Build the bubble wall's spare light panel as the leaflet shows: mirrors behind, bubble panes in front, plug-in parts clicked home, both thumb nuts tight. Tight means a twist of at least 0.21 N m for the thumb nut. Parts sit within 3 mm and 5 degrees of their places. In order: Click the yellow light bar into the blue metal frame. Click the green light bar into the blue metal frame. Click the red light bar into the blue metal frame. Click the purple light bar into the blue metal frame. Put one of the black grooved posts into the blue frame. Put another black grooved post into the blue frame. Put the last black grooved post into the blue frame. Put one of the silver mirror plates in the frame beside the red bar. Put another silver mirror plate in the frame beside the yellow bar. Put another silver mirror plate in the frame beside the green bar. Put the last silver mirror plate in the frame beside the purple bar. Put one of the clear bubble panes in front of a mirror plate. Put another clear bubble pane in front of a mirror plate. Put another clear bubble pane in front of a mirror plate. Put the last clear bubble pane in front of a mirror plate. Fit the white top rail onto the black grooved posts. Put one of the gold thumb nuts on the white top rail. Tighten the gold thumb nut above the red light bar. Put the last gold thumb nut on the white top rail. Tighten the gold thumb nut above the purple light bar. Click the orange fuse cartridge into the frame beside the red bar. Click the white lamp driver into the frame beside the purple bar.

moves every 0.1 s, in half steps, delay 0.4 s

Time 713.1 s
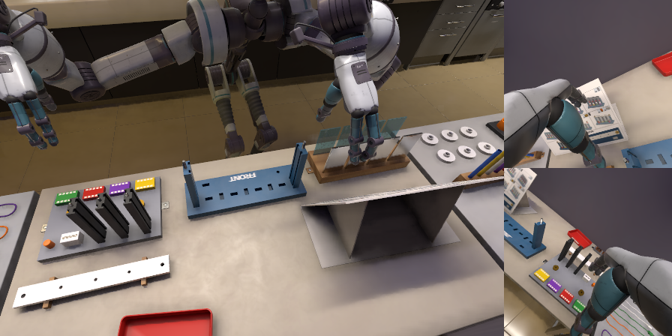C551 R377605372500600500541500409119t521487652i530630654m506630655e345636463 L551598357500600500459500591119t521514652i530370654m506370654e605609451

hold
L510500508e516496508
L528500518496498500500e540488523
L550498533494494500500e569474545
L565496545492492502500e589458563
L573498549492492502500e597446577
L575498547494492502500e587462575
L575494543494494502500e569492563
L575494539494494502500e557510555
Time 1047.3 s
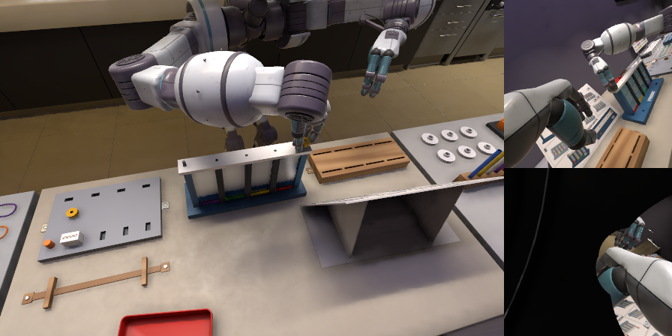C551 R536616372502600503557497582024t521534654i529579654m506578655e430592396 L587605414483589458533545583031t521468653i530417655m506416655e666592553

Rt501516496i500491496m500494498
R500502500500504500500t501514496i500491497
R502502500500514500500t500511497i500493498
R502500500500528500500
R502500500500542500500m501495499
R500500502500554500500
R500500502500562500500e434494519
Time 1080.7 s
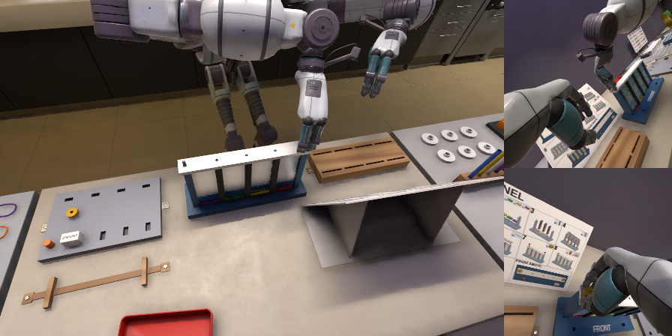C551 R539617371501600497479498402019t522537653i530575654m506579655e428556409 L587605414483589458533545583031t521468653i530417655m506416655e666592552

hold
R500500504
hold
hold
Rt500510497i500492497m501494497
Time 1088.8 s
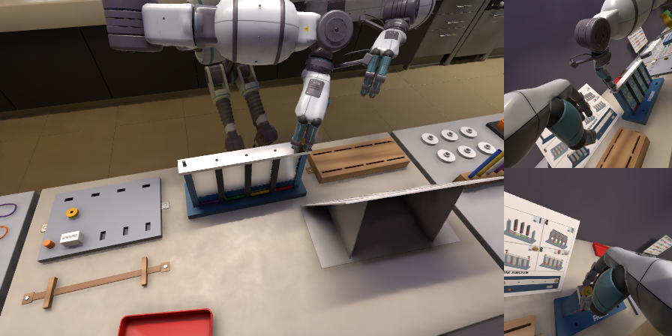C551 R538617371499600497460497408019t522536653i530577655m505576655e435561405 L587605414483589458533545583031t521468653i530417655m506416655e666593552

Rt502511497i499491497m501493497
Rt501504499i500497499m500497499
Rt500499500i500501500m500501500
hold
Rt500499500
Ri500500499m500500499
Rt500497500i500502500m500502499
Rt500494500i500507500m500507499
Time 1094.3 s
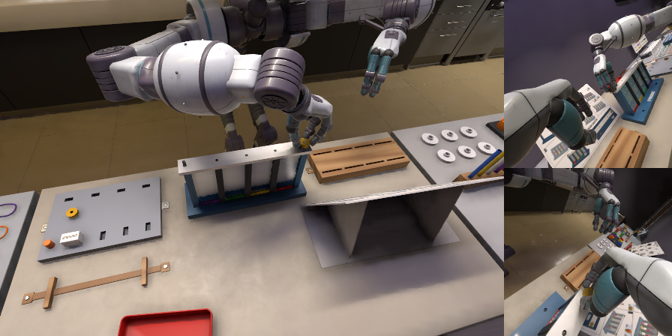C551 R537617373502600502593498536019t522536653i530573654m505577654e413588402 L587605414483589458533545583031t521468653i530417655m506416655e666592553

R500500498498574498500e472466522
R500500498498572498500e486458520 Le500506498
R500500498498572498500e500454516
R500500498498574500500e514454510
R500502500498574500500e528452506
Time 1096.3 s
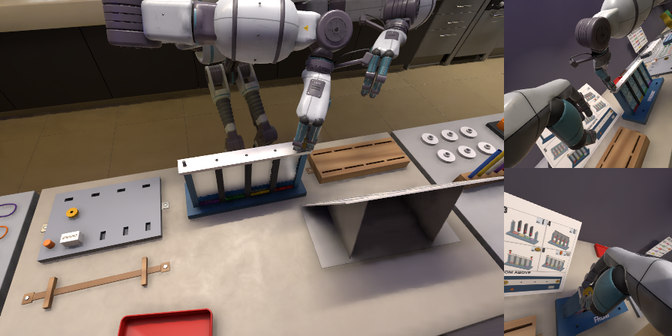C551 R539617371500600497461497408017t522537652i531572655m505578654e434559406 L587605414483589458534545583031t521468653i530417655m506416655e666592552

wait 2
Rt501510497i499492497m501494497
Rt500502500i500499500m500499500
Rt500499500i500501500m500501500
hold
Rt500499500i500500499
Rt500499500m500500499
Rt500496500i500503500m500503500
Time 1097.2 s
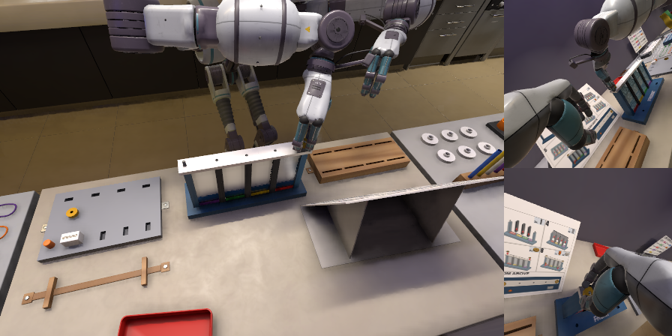C551 R539617371499600497460497408019t522536653i531573655m506579654e435561405 L587605414483589458533545583031t521468653i530417655m506416655e666592552

Rt500492500i499511500m500508500
Rt500492500i499516499m500509500
Rt500496501i499511500m500504500
Ri499503500
Rt500501500
R500500500500496500500
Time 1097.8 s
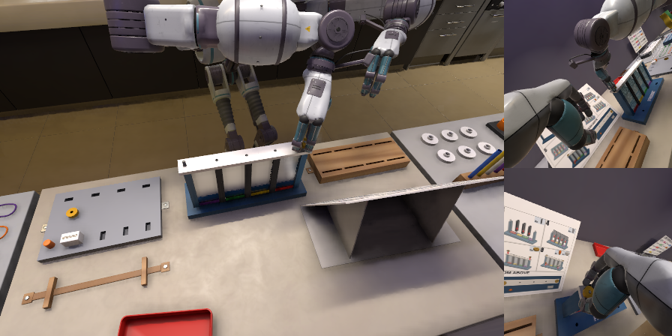C551 R539617371499600497460497408034t522530653i531582655m505586655e435561405 L587605414483589458533545583031t521468653i530417655m506416655e666592553

R500500502500482500500
R498500502500462500500
R496500502500442500500e436522503
R496500502500424500500e418536505
R496500502502412498500e406546507
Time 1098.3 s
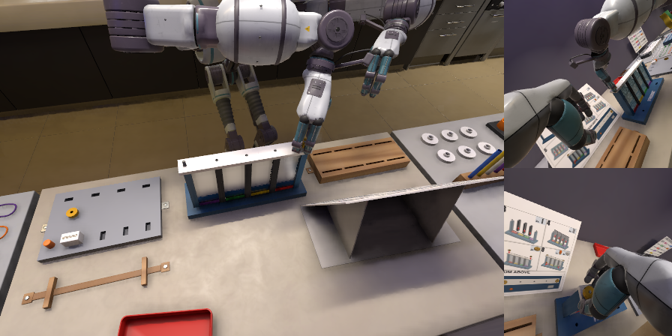C551 R539617371499600497463497407039t522528653i530588655m505588655e435561405 L587605414483589458533545583031t521468653i530417655m506416655e666592553

R496500502502406498500e406552511
R496498502500408496500e416542515
R496502502500412496500e430526519
R498498502502418496500e448524513
R496500500502422498500e468540502
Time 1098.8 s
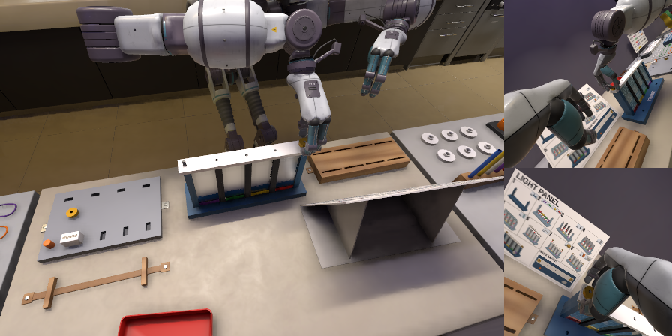C551 R538617372499600497527498404039t522528653i530588655m505588655e418568406 L587605414483589458533545583031t521468653i530417655m506416655e666592553

R498498498502424496500e482546494
R498500496502426496500e498548486
R496500496502424498500e514546480
R498500498502422500500e530542476
R500500498502420500500e546536473
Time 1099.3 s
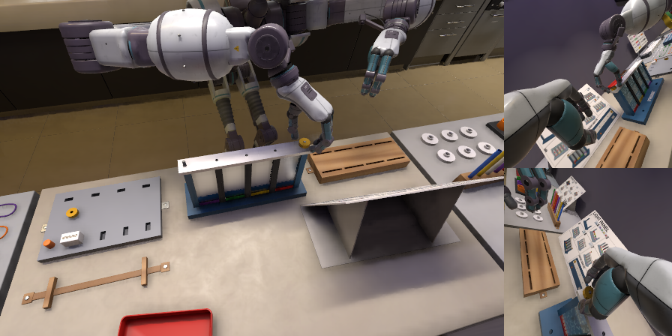C551 R538617373502600498591498458039t522528653i530588655m505588655e402579408 L587605414483589458533545583031t521468653i530417655m506416655e666593552

R500500496504416500500e562534469
R498500498504408500500t499500500e582528465
R498502498502408502500e592520467
R500502498502418502500e590508475
R502502500502434502500e578506481
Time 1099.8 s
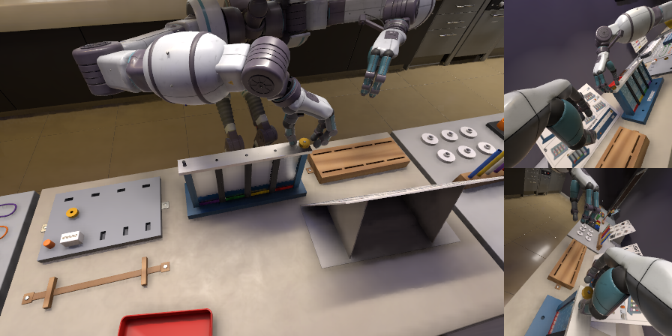C551 R537616372503600499597497523039t522528653i530588655m505588655e408587404 L587605414484589458533545583031t521468653i530417655m506416655e666593552

R502500500500454502500e560502487
R500500500500470504500t500502500i500497500m501497500
R500500498502484502500t500504500i500495500m501495500
R500502498502492502500i500495500m500495500
Rt500503500i500495500m500495500
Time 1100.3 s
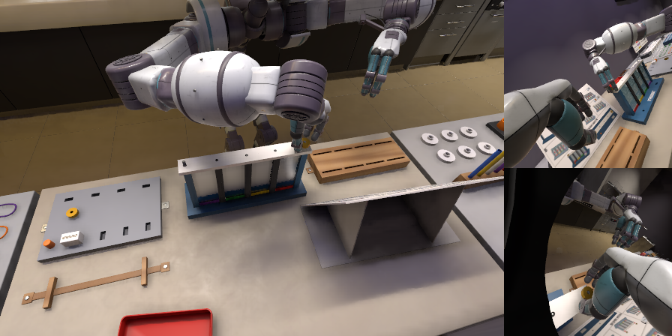C551 R537617372503600502557496582039t522529653i530588655m505588655e428592397 L587605414483589458533545583031t521468653i530417655m506416655e666592552

Rt500503500i500495500m500495500
Rt500503500i500495500m500495500
Rt500503500i500495500m500495500
Rt500504500i500498500m500495500
Rt500502499i500498499m500499499
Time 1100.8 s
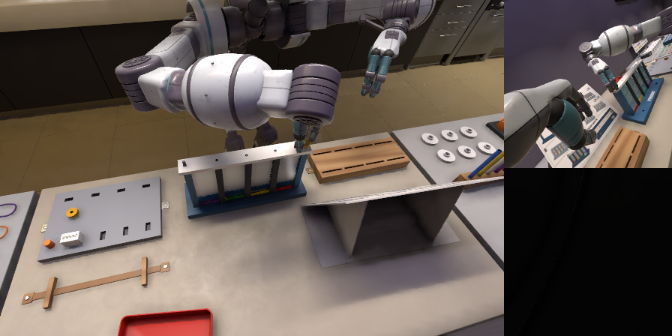C551 R537617372502600503548497588028t522532653i530581655m506581655e434592396 L587605414483589458533545583031t521468653i530417655m506416655e666592552

R500500500500506500500t500510498i500493498m500497498
R500500500500516500500t501518495i500488496m500495497
R500500502500528500500t502520494i499487495m500494497
R500500504500540500500t502518495i499487496m500494498
R500500504500554498500t502513497i499491498m501495499
R500500502500564498500t503515497i500490498e424498519
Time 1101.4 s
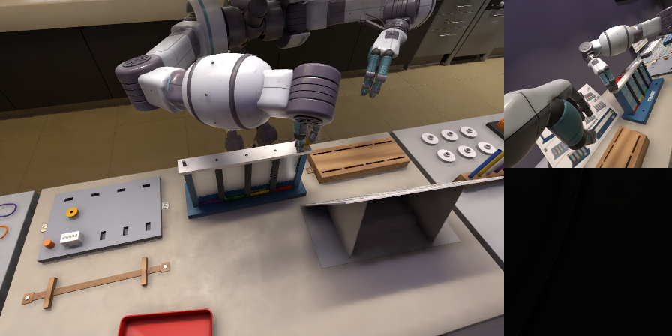C551 R537617372501600503549497587022t522535653i530578654m506577654e434592396 L587605414483589458533545583031t521468653i530417655m506416655e666592552

R500500502500570498500t503517495i500489496m501495498e424492523
R500500502500572498500t504520495i499488496m500493498e428488525
R500500504498572498500t504521494i499488496m500493497e432482527
R500500504498574498500e440478527
R502500502498574498500
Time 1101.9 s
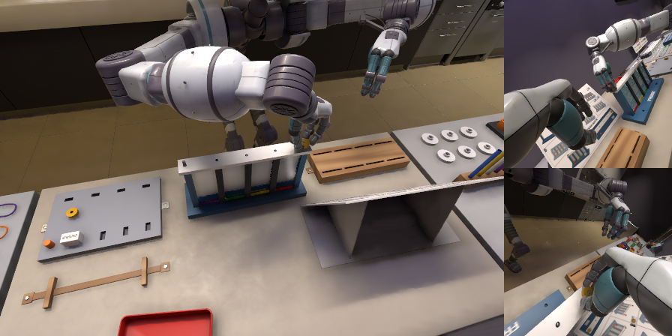C551 R537617372502600502585498553020t520535653i530576655m506576654e417590400 L587605414483589458533545583031t521468653i530417655m506416655e666592553

R502500502500572498500
R502500502500572498500
R504500500498572498500e488460518
R504500500498572500500e502460512
R504500502498572500500e516456508
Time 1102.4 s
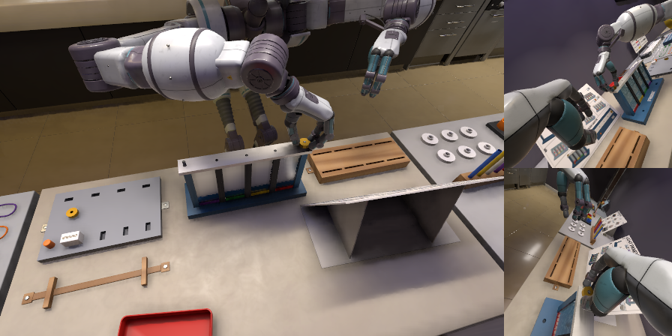C551 R537617372502600500600498494020t521536653i530576654m506576654e405584405 L587605414483589458534545583031t521468653i530417655m506416655e666592553

R504500502498572500500e528454504
R504500500498574500500e542454499
R504498500498574502500e556454497
R504498500498572502500e566454495
R504500500498572502500e574454495
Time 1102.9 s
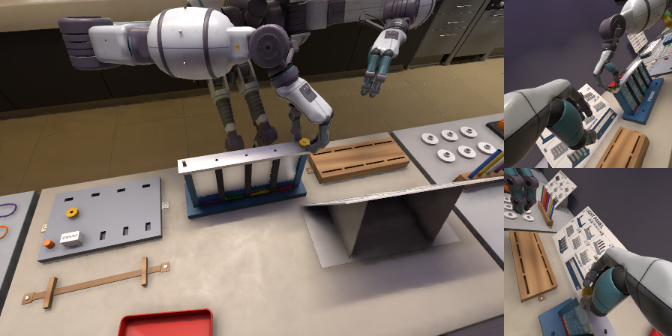C551 R538617372502600499574498433019t521536653i530576654m506576654e403573410 L587605414483589458534545583031t521468653i530417655m506416655e666592552

R504498500498572504500e582454495
R504498500500568504500e582464495
R504500498500560504500t505520494i499487495e574472497
R504498498498548502500e562484497
R504498500498536502500e544508487
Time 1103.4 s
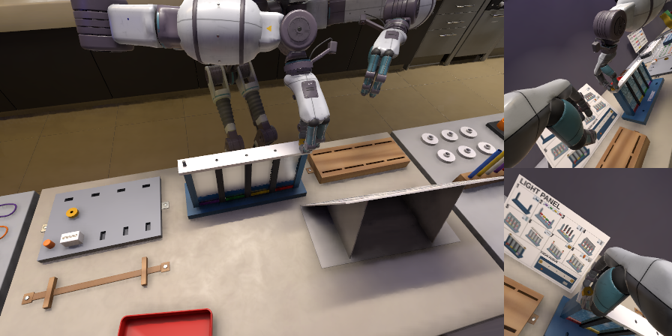C551 R538617372502600497508497400019t520536653i530576655m506577654e421559409 L587605414483589458534545583031t521468653i530417655m506416655e666592552

R504500500500522502500e530528480
R502500500500512502500e518526484
Re510516490
hold
hold
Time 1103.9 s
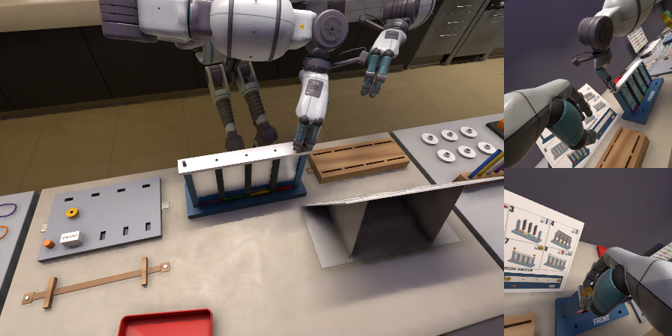C551 R538617371500600497463497407019t521537653i530576654m505577654e434559406 L587605414483589458534545583031t521468653i530417655m506416655e666592553

hold
hold
Rt502511497i500493498m500496499
Rt500501500i500499500m500499500
Rt500499500i500501500m500501500
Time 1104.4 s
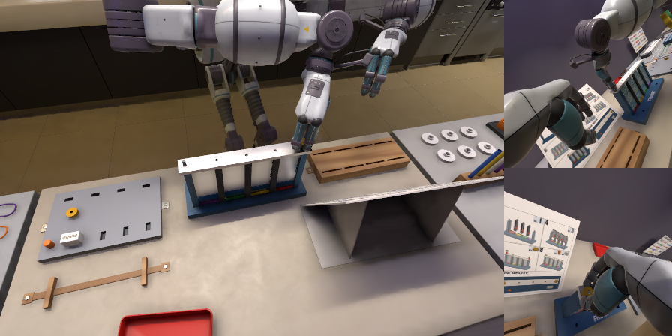C551 R538617371499600497460497408019t521537653i530576654m505577654e435561405 L587605414483589458534545583031t521468653i530417655m506416655e666592553

hold
Rt501500500i500500499m500501500
Rt501499500i500501500
R502500500t500495500i500504500m500504499
Rt500492500i500510500m501510499
Rt500494500i500508500m501511499
Rt500498500m501505500
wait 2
R500500500500494500500
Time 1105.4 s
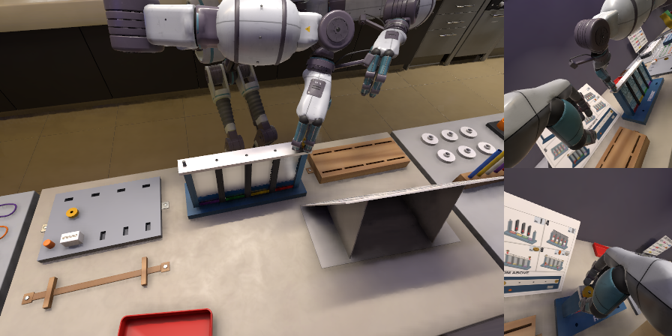C551 R539617371499600497460497408033t521530653i530583654m505583654e435561405 L587605414483589458533545583031t521468653i530417655m506416655e666592553

R500500502500480500500
R500498504500462500500
R498498504500440500500e434524505
R496500502502422500500e414538505
R494502502502410498500e404548509
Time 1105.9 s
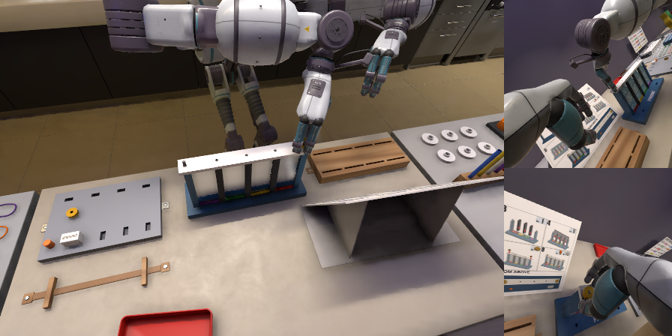C551 R539617371499600497464497407040t521528653i530588654m506589654e435561405 L587605414483589458533545583031t521468653i530417655m506416655e666592553

R496498502500406496500e406550511
R496500502500410496500e418542515
R496496502502414496500e434522519
R496500502502418498500e452530511
R498498500502422496500e468540500
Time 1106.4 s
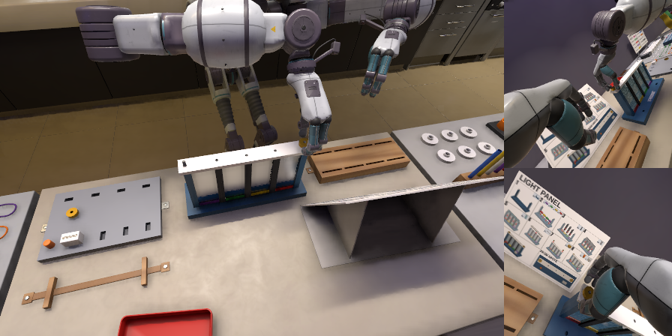C551 R538617372499600497529498404039t521528653i530588654m506589654e417567406 L587605414483589458533545583031t521468653i530417655m506416655e666592553

R498502498502424496500e484546492
R496500498502424498500e498544488
R496502500502424498500e516546480
R500498498502422498500e530542476
R500500498502420500500e548540471
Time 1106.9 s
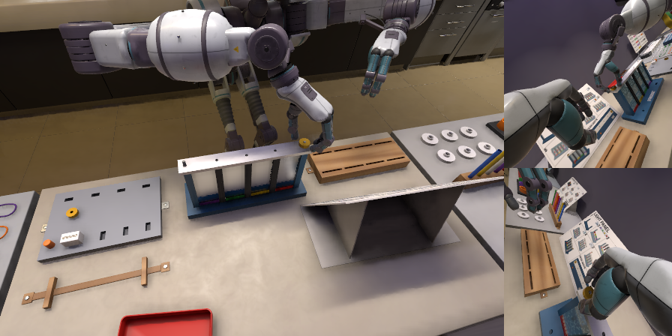C551 R538616373502600498591497459039t521528653i530588654m506589654e402578408 L587605414483589458533546583031t521468653i530417655m506416655e666592553

R498504498504414502500
R500500496504408502500
R500500496502410500500
R500500498502420500500e588514475
R500498500502436502500e576510481
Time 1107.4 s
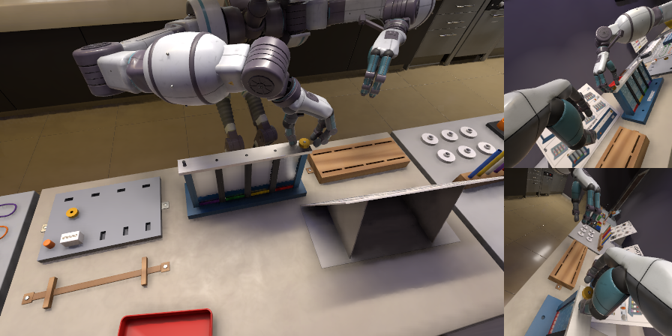C551 R537617373503600500594497533039t521528653i530588654m506588654e412589402 L587605414484589458533545583031t521468653i530417655m506416655e666592553

R502500500502454504500e560502489
R502500500500472504500t500504500i500497500m500497500e542498493
R500500500500484502500t500505500i500496500m500496500
R498502500t500505500i500496500m500496500
Rt500504500i500496500m499496500
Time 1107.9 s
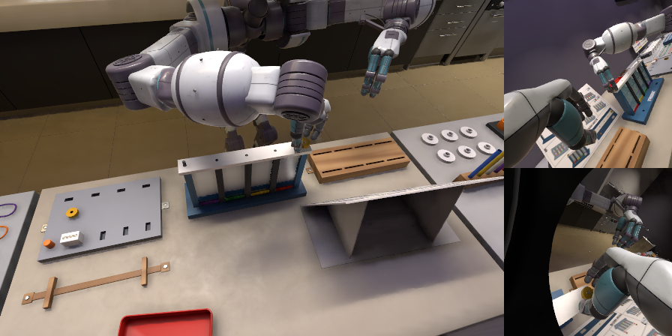C551 R537617372503600503554496584039t522528653i530588654m506588654e431592396 L587606414483589458533545583031t521468653i530417655m506416655e666593552

Rt500503500i500496500m499496500
Rt500498500i500496500m500496500
Ri500496500m500496500
Ri500496500m500496500
Ri500496500m500496500
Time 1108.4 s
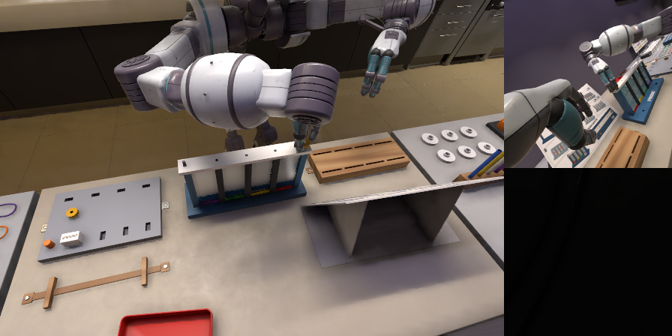C551 R536617372502600503548497588028t522534653i530582654m506582654e434592396 L587605414483589458534545583031t521468653i530417655m506416655e666592553

Ri500495500m500496500
Ri500501500m500496500
Rt500504499i500498499m500500499
R500500498500502500500t501512498i500493498m500498499
R498500498500512500500t501516496i500490497m500497498
R498500500500524500500t501514497m501496498
R500500502500538500500i499490497m501494498
R500500502500550500500t502515496i499489496
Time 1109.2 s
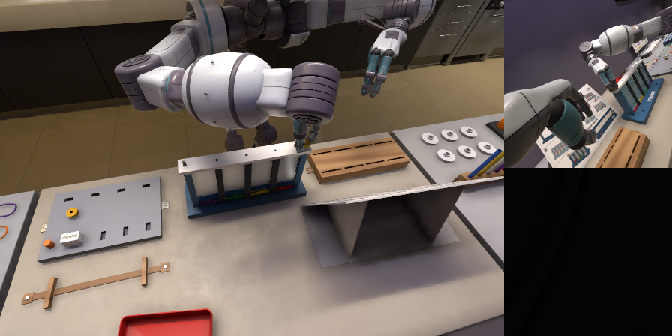C551 R537617372502600503548497587023t522533653i530576654m506576654e434592396 L587605414483589458533545583031t521468653i530417655m506416655e666592553

R500500502500562500500t502518495i499488496m500493498e430498517
R500500502500570498500t503520495i499487496e424496521
R500500502500572498500e426486525
R502500502498572498500i500487496e432480527
R502500502498572498500e438480527
